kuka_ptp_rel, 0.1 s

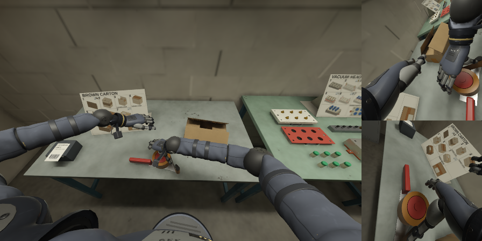R joints 57 2 -93 81 41 -47 28, 438 182 865, 0 0 -100, 46 89 0, 96, tips 15 -31 112, 21 124 112, 4 124 113, -13 125 110, -29 121 89. L joints 59 74 -80 109 89 -28 -19, 505 270 985, 12 -12 -98, -69 70 -17, 0, tips 64 -96 80, 23 -80 105, 4 -84 111, -14 -78 106, -31 -69 91. Torso joints 802. Base. Head 9 47. Camera 129 12 1513, 67 11 -73, 16 -99 0

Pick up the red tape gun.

R: PTP_REL {A1 -0.85, A2 -0.24, A3 -0.29, A4 -1.31, A5 -0.44, A6 1.09, A7 -0.43}
L: PTP_REL {A1 0.01, A2 -0.02, A3 -0.01, A4 0.01, A5 -0.06, A6 -0.01, A7 0.06}
